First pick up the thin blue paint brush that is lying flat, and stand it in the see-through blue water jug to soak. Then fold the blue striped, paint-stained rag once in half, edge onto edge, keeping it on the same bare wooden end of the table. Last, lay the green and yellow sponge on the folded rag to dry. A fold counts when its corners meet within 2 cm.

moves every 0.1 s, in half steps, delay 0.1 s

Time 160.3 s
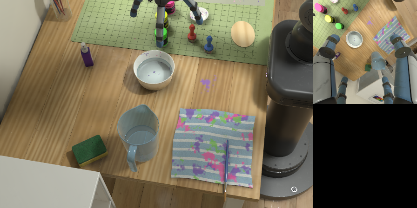C560 R492711442500600500481500402150t500414647i586500647m500586647r414500647e566670492

hold
R509516483500484500500t500506500i494500500m500494500r506500500
R525542458500456500500t500512500i489500500m500489500r511500500
R541566431500432500500t500511500i489500500m500489500r511500500
R548578417500418500500t500509499i490500499m500490499r510500499
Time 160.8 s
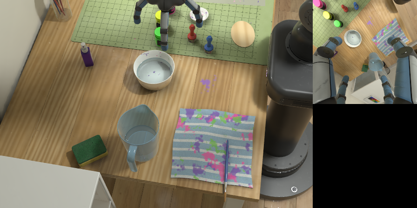C560 R495716436500600500498500400135t500425647i575500647m500575647r425500647e565671493

R550582413500414500500t500506500i489500500m500489500r511500500e471524510
R552582411500412500500t500505500i489500500m500489500r511500500e461528507
R552582413500412500500t500505500i488500500m500488500r512500500
R552582411498412500500t500507500i489500500m500489500r511500500
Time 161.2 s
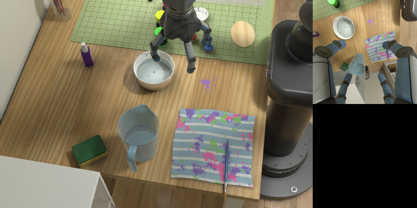C560 R503729422500600500545500411114t500432647i562500647m500562647r438500647e560674494

R552582413498412500500t500508500i489500500m500489500r511500500
R550582411498414500500t500508500i488500500m500488500r512500500
R550582411500414500500t500508500i488500500m500488500r512500500
R550582413500414500500t500509500i488500500m500488500r512500500e440544464
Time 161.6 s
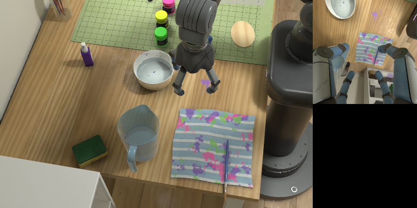C560 R512742408500600500582500442091t500442647i549500647m500549647r451500647e552680490

R552582413500412500500t500509500i488500500m500488500r512500500e439548458
R552582413500412500500t500511500i488500500m500488500r512500500e441550452
R552582411498412500500t500512500i487500500m500487500r513500500e444550444
R550582411500414500500t500512500i487500500m500487500r513500500e448550436
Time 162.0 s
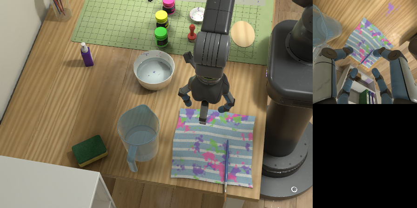C560 R520755394500600500599500488063t500455647i535500647m500535647r465500647e543687483

R550582411498414500500t500512500i487500500m500487500r513500500e451552430
R550582413500414500500t500513500i492500500m500492500r508500500e455554425
R552582415498414500500t500513500i494500500m500494500r506500500e461556423
R550580415500416500500t500513500i496500500m500496500r504500500e465556421
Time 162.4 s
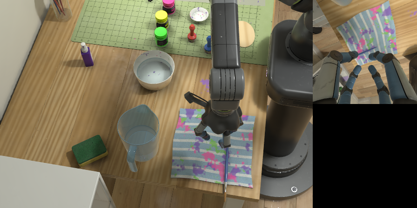C560 R528768380500600500594500535036t500471647i523500647m500523647r477500647e535696471

R541568433498432500500t500503499i493500498m500493498r507500498
R525546458t500509495i483500492m500483492r517500492
R509526483t500502499i497500499m500497499r503500499
Rt500508498i492500497m500492497r508500497
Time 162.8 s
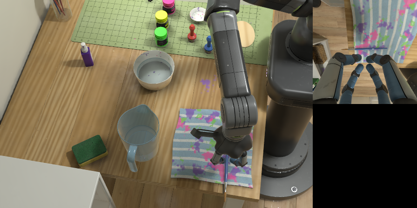C560 R533777372500600500579500561014t500481644i511500643m500511643r489500643e532702462

R500504500t500511496i488500494m500488494r512500494
Rt500498502i507500503m500507503r493500503
Rt500495503
hold
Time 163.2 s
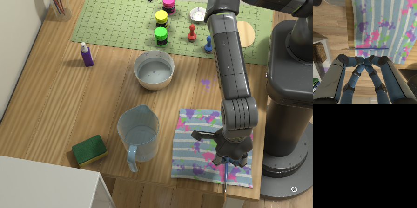C560 R533778372500600500579500561017t500482645i514500645m500515645r485500645e532702462

hold
R500530498
R500558496
R500586494
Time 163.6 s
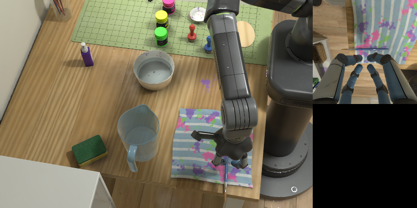C560 R533780372500600500579500561023t500481646i519500647m500519647r481500647e532703462

R500590494500498500500
R498582496e487538485
R500568498e489534489
R500554500e491528491
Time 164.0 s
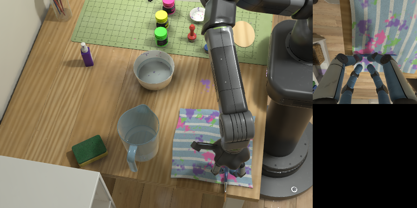C560 R533795371500600500579500562023t500481646i519500647m500519647r481500647e529709459

R500542500e494520494
R500528500
R500514500
hold
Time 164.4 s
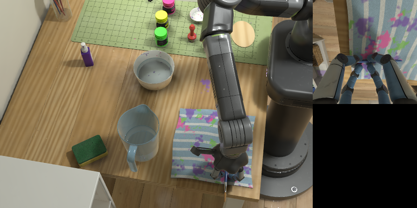C560 R533800371500600500578500562023t500481646i519500647m500519647r481500647e528712458

Rt500502500i497500500m500497500r503500500
Rt500504500i495500500m500495500r505500500
Ri495500500m500495500r505500500
Rt500504501i494500500m500494500r506500500
Rt500504501i494500500m500494500r506500500
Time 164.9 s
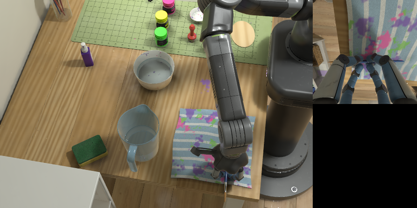C560 R533800371500600500578500562015t500484646i515500647m500515647r485500647e528712459

Rt500505500
Rt500504498i494500497m500494497r506500497
R500502500t500508496i489500494m500489494r512500494
R500500500
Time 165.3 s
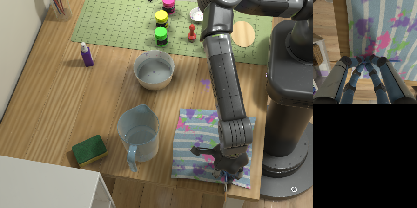C560 R533800371500600500578500562008t500488647i511499647m500511647r488500647e528712459

R500490500t500506497i489501495m501489495r511500495
R500476500
R500464500i489502495
R500462500t500506497
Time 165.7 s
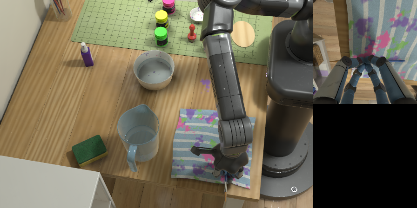C560 R533798371500600500579500562005t500489646i510498647m499510647r490502647e529710459

R500472500
hold
hold
hold
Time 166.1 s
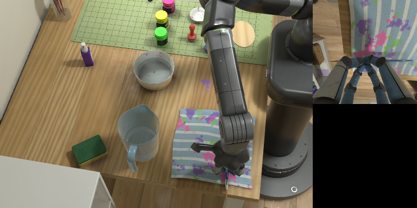C560 R533794371500600500579500562005t500489646i510498647m499510647r490502647e529709460

hold
R504498528t500508496i487502493m501487493r513498493
R508500559i486502492m501486492r514498492
R510500587e504482581
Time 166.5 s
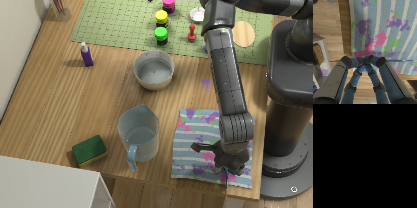C560 R533794373500600500578500562005t500490646i510498647m499510647r490502647e530708463

R511500595e508484589
R511500597e512484591
R511500597e518484589
R513500597e522484590
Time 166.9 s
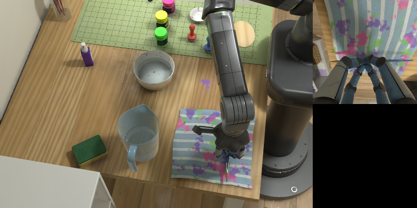C560 R535794387500600499578500562004t500490646i510498647m499510647r490502647e531705477

R511502595i487502493m501487493r513498493e526486586
R510510579e523492572
R508522561e516498551
R505532536e504508526
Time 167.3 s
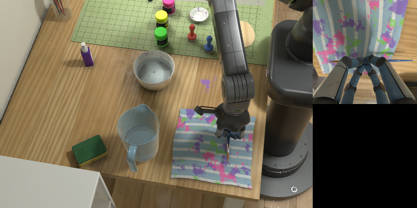C560 R537795402500600499578500562004t500490646i510498647m499510647r490502647e535703490

R503536518t500507496i488502493r512498493
R502528506t500503497i493502495m501493495r507498495
Rt500496499i502502498m501502498r498498498
Rt500492501i509502500m501509500r491498500
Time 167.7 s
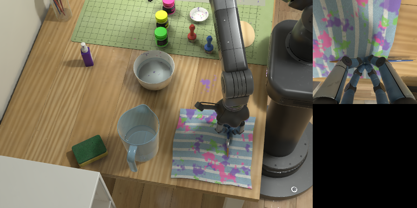C560 R537800405500600500579500562005t500489645i510498646m499510646r490502646e535705491

Rt500492502i510503501m501510501r491499501
Rt500494501
hold
Rt500499500i501500500m500501500
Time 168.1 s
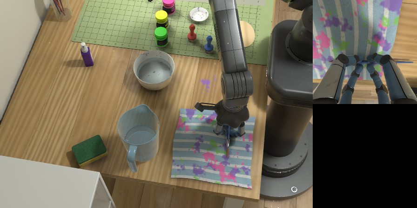C560 R537800405500600500579500562023t500481647i519500647m500519647r481500647e535705491

hold
hold
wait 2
R500476500
R500452504
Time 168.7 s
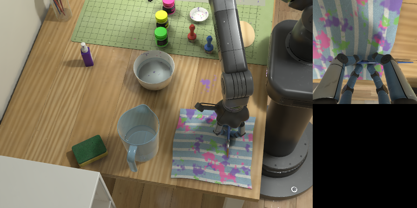C560 R537800405500600500578500562024t500480647i520500647m500520647r480500647e535704491

R503432520498500502500
R505430542494500502500e541476569
R509438569490500501500e557486600
R510448589488500501500e573498623
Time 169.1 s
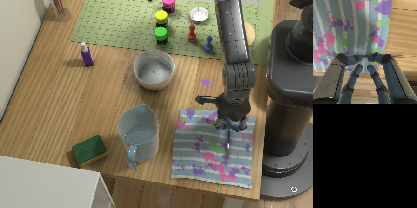C560 R538790409500600498578502562024t500480647i520500647m500520647r480500647e541700500

R511456597488500501500e585506630
R511464593488500501500
R507480567
R505494536
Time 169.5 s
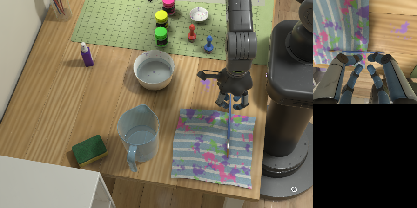C560 R539783423499600491578507562024t500480647i520500647m500520647r480500647e554702519

R501504512
hold
hold
hold
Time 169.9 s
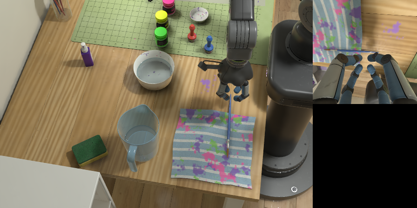C560 R540783426499599490578507562024t500480647i520500647m500520647r480500647e555702521

hold
R502524506
R503548512
R505570516
R505576518
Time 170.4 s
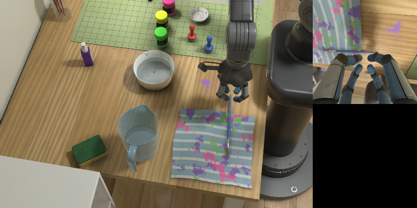C560 R540787427499600490578507562024t500480647i520500647m500520647r480500647e555703521

R505568514e492520503
R503556510
R502544504
R502538502
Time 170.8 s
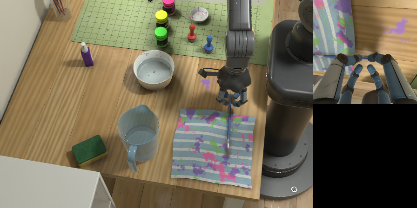C560 R541798429499599490578507562024t500480647i520500647m500520647r480500647e553706521

R502526500
R500514500
hold
Rt500503500i499500501m501498501r504500500
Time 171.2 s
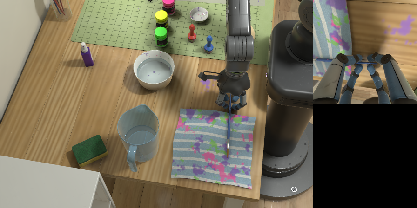C560 R541801430499600490578507562023t500480647i519500646m499519646r480500647e552706521

Rt500505500i497500501m501496501r506500500
Rt500505500i496500501
R500506500498500500500t500505500i496500500m501496500r506500499
Rt500505500i496500500m501495500r506500499
Rt500505500i496500501r506500500
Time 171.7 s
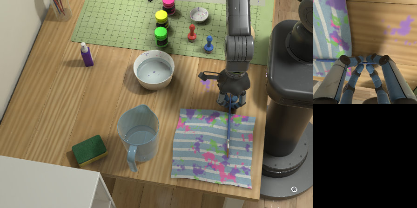C560 R541801430499600490578507562012t500486647i514500646m500514646r487500647e552706521

Rt500500499i497500501m500496501r500499500
Rt500502499i500501500m501500500r503499499
Rt500507496i494500496m501493496r510499494
R500506498t500512494i487501492m501487492r517500490
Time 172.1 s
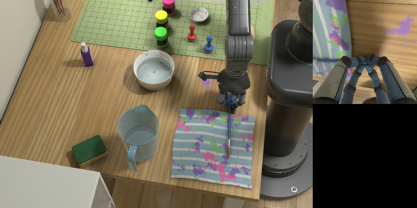C560 R541801430499599490579507561008t500488647i512500646m499511646r488501647e553706521

Rt500513493i484501490m500483490r520499488
Rt500508496i490500494m499490494r512500493
Rt500503499i496500498m499496498r506500497
Rt500502499m499497498r505500497
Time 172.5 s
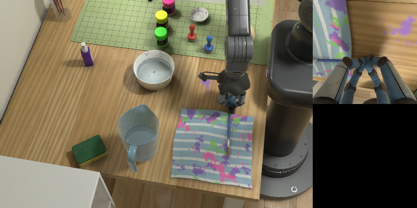C560 R541802430499599490578507562000t500492645i509500644m501508644r492500645e552707521

Ri497500499
hold
hold
R500498500498500500500
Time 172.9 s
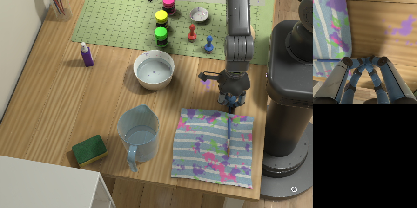C560 R541802430499599490578507562001t500492645i509500644m501509644r492500645e552707521

R500488500490500501500
R500472502482500503500
R500454502478500502500
R498442502480500503500e560516554
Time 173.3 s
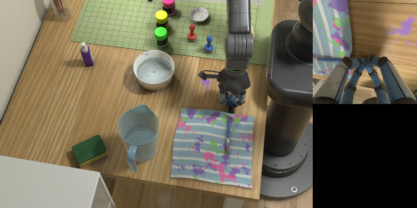C560 R541800430498599484578511561001t500492645i509500644m501509644r492500645e558708526

R500428502486500501500t500502501i499500502m499499502r497500501
R500420500
R502416500t500498501i498499502
R500422500i495499500m500502500
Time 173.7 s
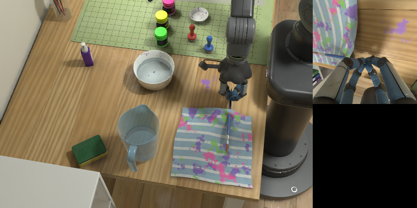C560 R541788430497597476578517560002t500492647i510501647m500510647r489500646e565708531

Ri494499500
R500478500t500507497i492500495m500492496r507500497
Rt500503499i495500498m500497500r502500500
R500502500t500505500i496500499m500496501r504500501
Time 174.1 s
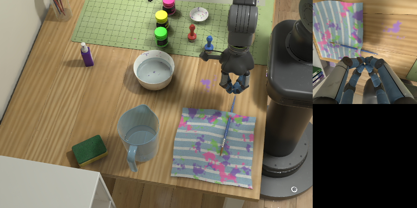C560 R541780430497597476578517560003t500491647i508500647m500510646r490500646e566706532

Rt500505500m500495500
Rm500494499r506500499
Rt500507497i490499495m500491496r508500496
Rt500512494i483499491m500483491r515500492
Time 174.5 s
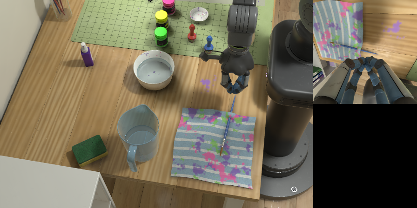C560 R541780430497597476578517560000t500493648i507501648m499508648r492500647e566706532

Rt500515491i478499487m500478487r520500488
Rt500516491i478499486m500478487r521500488
Rt500515491r520500488
Rm500478487
hold
Rt500515491i478499486m500478486r520500487
hold
hold
Ri477499485r521500487
Rt500516491m500477486
hold
Rt500515491m500478486
Ri478499486r520500488
hold
Rr521500487
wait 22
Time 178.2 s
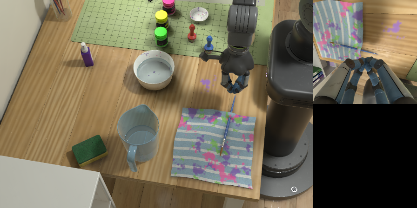C560 R541780430497597476578517560000t500493648i507501648m500508648r492500647e566706532

hold
hold
hold
hold
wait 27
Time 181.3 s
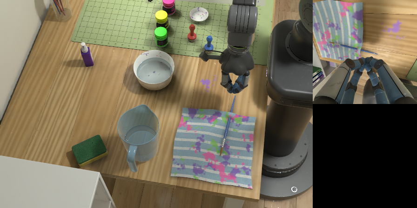C560 R541780430497597476578517560000t500493648i507501648m500508648r492500647e566706532

hold
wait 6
R504522494508508499500t500514491i479499486m500479487r520500488
R509546491518516495500t500506494i488499491m500488491r511500492e453466451
R511564487526524494500t500493499i504499497m501503497r497500498e431452423
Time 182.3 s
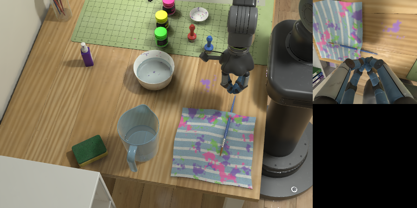C560 R541783429497598480580514558000t500492647i507500648m500508648r492500647e564704529

R511568487528526494500t500488500i512500499m500511499r489500499e426454411
R509564489524522496500t500490500m500511500r489500500e436466419
R507556492518516497500e449480434
R504548496512508499500e463494455
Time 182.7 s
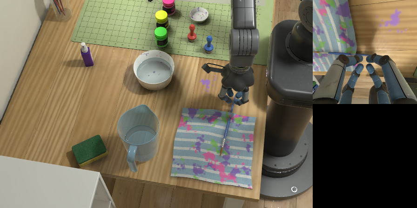C560 R543794428499600494587504549021t500481647i518500647m500518646r482500646e553698516

R502542498i502500500
R502538500
R502536500
R500526500
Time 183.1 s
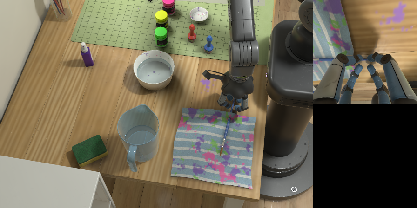C560 R543800427499600497588502548023t500481647i520500647m500520647r480500646e549699512

R500514500
hold
Rt500505500i496500500m500496500r504500500
hold
Rt500505500r504500500
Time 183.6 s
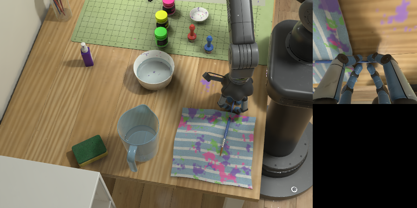C560 R543802428499600497588502547019t500483647i518500646m500518646r482500646e549699512

Rt500505500i496500500m500496500r505500500
Rt500505500i496500501m500496501r505500500
Rt500505500r505500500
Rt500505500i496500500m500496500r505500500
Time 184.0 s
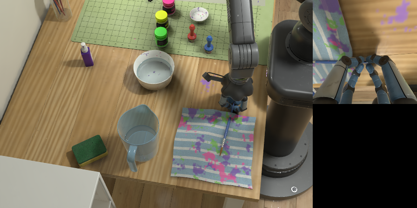C560 R543801427499600497588502547009t500489647i513500646m500513646r487500647e549699512

Rt500499500i495500500m500495500r499500500
Ri495500500m500495500r499500500
Ri495500500m501500500
Ri494500500m501501500
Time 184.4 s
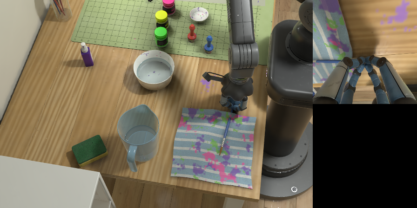C560 R543801428499600497588502547005t500489647i509500647m499510647r487500647e549699512

Rt500504499i496500498m501496498r505500498
Rt500507496i492500495m501490495r509500495
Rt500507497
Rr507500496
